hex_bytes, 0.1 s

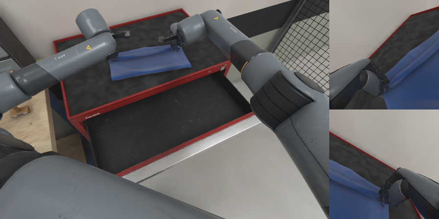R 41 476 631, -6 97 24, -9 -25 97, 0, tips 15 36 124, 24 50 125, 6 50 126, -13 47 121. L -208 480 565, 0 100 -1, 20 -1 -98, 0, tips 16 -36 124, 24 -52 125, 6 -52 125, -13 -48 121. Camera 1473, 0 85 53, 100 0 0

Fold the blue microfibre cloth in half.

801800800800800800FFF8008008008008008008008008008008008007FF800800800800800FFF800800800800800800800800800800800800
